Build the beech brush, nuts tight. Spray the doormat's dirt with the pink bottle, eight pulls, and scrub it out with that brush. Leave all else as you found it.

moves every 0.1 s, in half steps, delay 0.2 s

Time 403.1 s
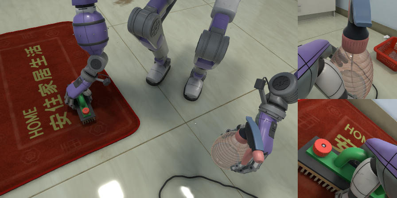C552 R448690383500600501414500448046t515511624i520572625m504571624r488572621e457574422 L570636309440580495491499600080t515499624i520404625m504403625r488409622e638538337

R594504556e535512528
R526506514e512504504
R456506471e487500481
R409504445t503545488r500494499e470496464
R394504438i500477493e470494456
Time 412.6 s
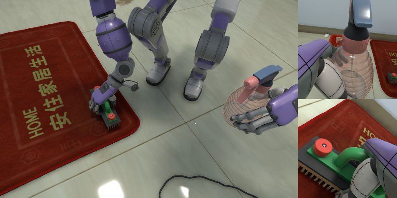C552 R469690375498600501415499447046t515511624i520571625m503571624r488571622e467578417 L571606323455579540564498576080t514499624i521404625m504403625r487409622e649509340

hold
hold
R469512483
R439512464
R415510451
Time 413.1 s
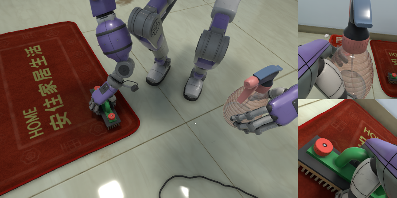C552 R468691374500600502415500447046t514509624i520570624m504570624r488570621e467578417 L571606323455579540564498576080t514499624i521404625m504403625r487409622e649509340

R411508453i500478494r500495499
R413508456
R413508456
R415508458
R425508462
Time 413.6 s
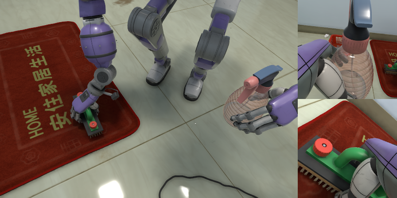C552 R449691362500600502415500447046t515509624i520570625m504569624r488569621e463577408 L571606323455579540564498576080t514499624i521404625m504403625r487409622e649509340

R479508495 Lt503456493
R543508534e507508519
R583510556e510510541
R600510563e518514547
R598510561e527516541
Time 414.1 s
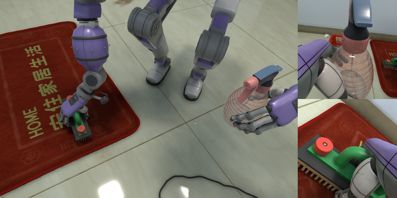C552 R448691362498600501415499447046t516511624i520572625m504572624r488571622e463576407 L571606323455579540564498576080t515499624i521404625m504403625r488409622e649509340

R598512561e535514534
R600512563e542516530
R591512555
R533512520
R466512480
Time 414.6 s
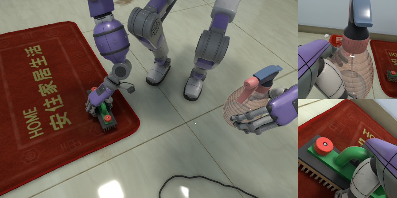C552 R468691374498600501415499447046t516511624i520572625m504572624r488571622e467578416 L571606323455579540564498576080t515499624i521404625m504403625r488409622e649509340

R424510457
R402510443
R398510444
R398510444
R399510448
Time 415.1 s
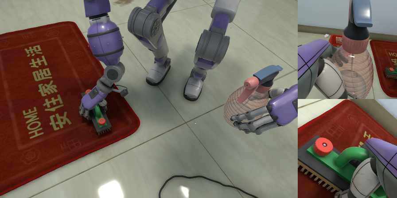C552 R458691367500600502415501447046t516509624i520570625m504570624r488569621e465578413 L571606323455579540564498576080t515499624i521404625m504403625r488409622e649509340

R408508456
R470508492
R535508532e506506517
R582508558e508510542
R598510563e518510547
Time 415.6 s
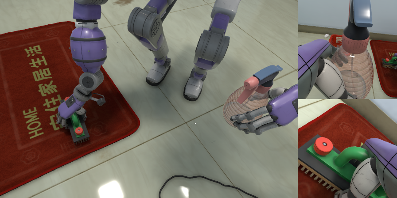C552 R444691359498600501415499447046t516511624i520572625m504571624r488570622e463576405 L571606323455579540564498576080t515499624i521404625m504403625r488409622e649509340

R598510561e527514541
R598508561e532516538
R598508561e537514534
R585508555e538512529
R528508520e517508505
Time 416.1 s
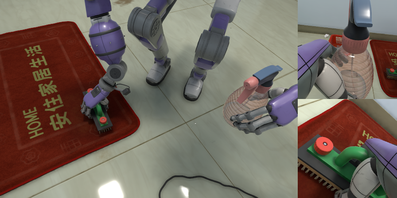C552 R464691372498600501415499447046t516511624i520572625m504571624r488570622e465578414 L571606323455579541564498576080t515499624i521404625m504403625r488409622e649509340

R462508477e493500481
R420508452e481496462
R399508442e481496452
R402508445e489496449
R402508445e495496444
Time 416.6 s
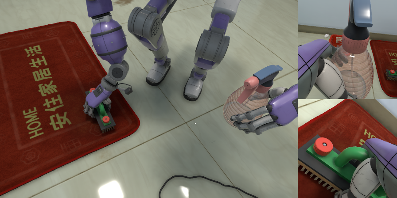C552 R462691370500600501415500447046t516510624i520570625m504570624r488569621e466578415 L571606323455579540564498576080t515499624i521404625m504403625r488409622e649509340

R401508448e505498435
R415508456e517500435
R471506491e513504476
R540506530e507508525
R581508556r500494498e510512547
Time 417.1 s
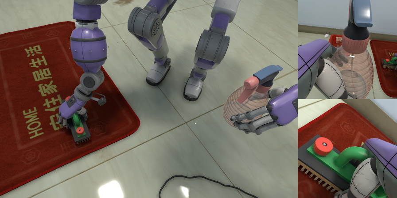C552 R442691357499600501415500447046t516510624i520571625m504570624r488569622e463576402 L571606323455579540564498576080t515499624i521404625m504403625r488409622e649509340

R596510562t502544488i500475492m500489497e517512549
R596510562e527514541
R599510565e533514539
R599508565e538514536
R586508557e537514527
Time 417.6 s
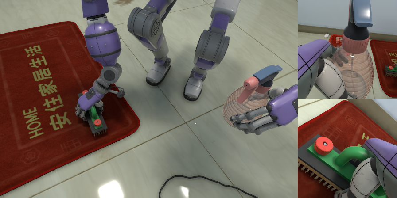C552 R460691369498600501415499447046t516511624i520572625m504571624r487570621e464577412 L571606323455579541564498576080t515499624i521404625m504403625r488409622e649509340

R526508521
R461508480
R421508456i500477493m501491498r501495499
R401506446
R401506446
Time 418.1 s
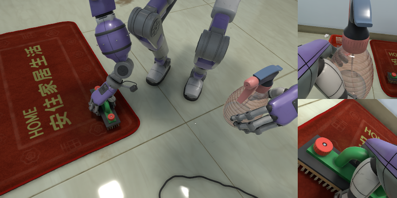C552 R467691373500600501415500447046t516509624i520570625m504570624r487569621e467578417 L571606323455579540564498576080t515499624i521404625m504403625r488409622e649509340

R400508444
R405508446
R415508456
R471506491
R538506529e504506518
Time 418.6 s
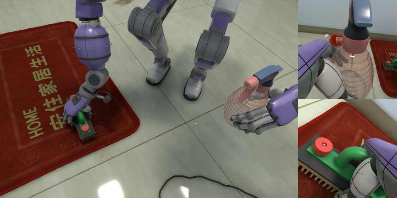C552 R444691359500600501415500447046t516509624i521570625m504570624r488569621e463576406 L571606323455579540564498576080t515499624i521404625m504403625r488409622e649509340

R580508555i500476492m500490496r500494499e508510540
R597508559
R600508561
R600508561
R597508559
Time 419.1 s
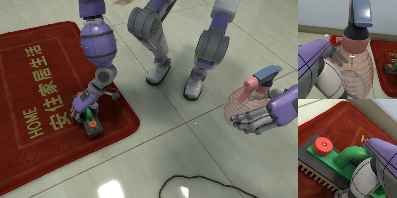C552 R458691368498600501415499447046t516511624i522572625m504571624r488571622e464577412 L571606323455579541564498576080t515499624i521404625m504403625r488409622e649509340

R587508554
R533508520
R471508483e493500479
R432506462e479498465
R411508453t503546487i499478493m500491498e479494459 Lt504456493m500515499
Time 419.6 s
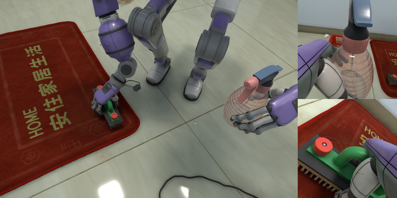C552 R471691376499600502415500447046t516510624i522570625m504570624r488570622e469579418 L571606323455579541564498576080t515499624i521404625m504403625r488409622e649509340

R412506454e484498459
R412506454e491498455
R411508453e499500448 Lt502456493r501502501
R416508453e507500442
R419508456e518502437
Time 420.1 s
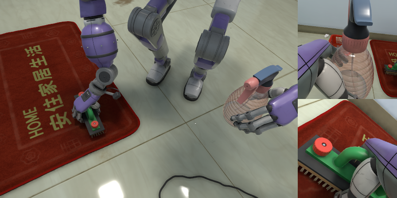C552 R450691362499600502415500447046t516509624i522570625m504570624r488569622e463577408 L571606323455579540564498576080t517499624i521404625m504403625r488410622e649509340

R420508460e540502420 Lt501456493r500505500
R442506474e549502428
R470504492e539502453
Re521502480
Re508504493
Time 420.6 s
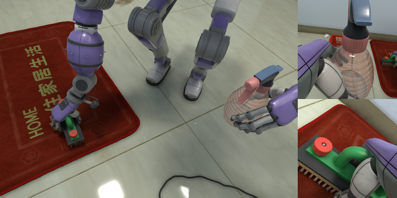C552 R436691353500600501415501447046t516508624i522569625m504569624r488568621e468576396 L571606323455579540564498576080t517499624i521404625m504404625r488410622e649509340

Re506504498
Re506504498
Re506504498
R494504508e503504497
Re503504497
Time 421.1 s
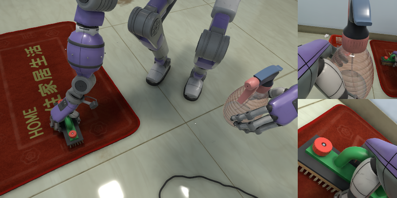C552 R436691353500600501415500447046t516508624i522569625m504569624r488568621e470576393 L571606323455579540564498576080t517499624i521404625m504404625r488410622e649509340

Re506504498 Lt500456493r501504500
Re506504498
Re505502496
Re505502496
Re506504498
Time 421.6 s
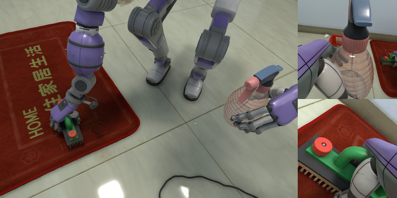C552 R436691353500600501415500447046t516508624i522569625m504569624r488568621e470576393 L571606323455579540564498576080t516499624i521404625m504403625r488410622e649509340

Re506504498
Re504504499
Re504502499
Re506504498
Re508504497
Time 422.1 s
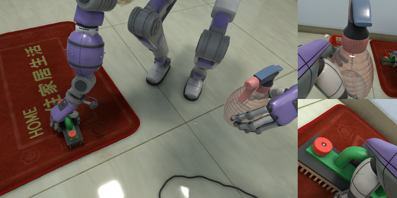C552 R436691353500600501415500447046t516508624i522569625m504569624r488568621e469576393 L571606323455579540564498576080t516499624i521404625m504403625r488410622e649509340

Re505502496
Re503502497
Re506504498
Re506504498
Re506504498
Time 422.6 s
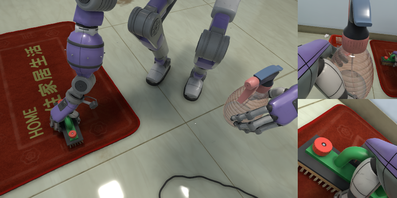C552 R436691353500600501415500447046t516508624i522569625m504569624r488568621e469576393 L571606323455579540564498576080t516499624i521404625m504403625r488410622e649509340

Re506504498
Re506504498
Re504502499
R510506518e483506525
R534504531e469506551 Lt500456493
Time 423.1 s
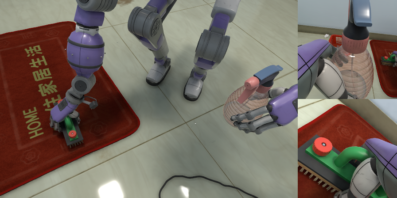C552 R436691353500600501415500447046t516508624i522569625m504569624r488568621e470576393 L571606323455579540564498576080t516499624i521404625m504403625r488410622e649509340

R558506545503498501500e475508562
R578506553504498499500e489508559
R582506554504498499500
R582506554504496499500
R582506554504496499500
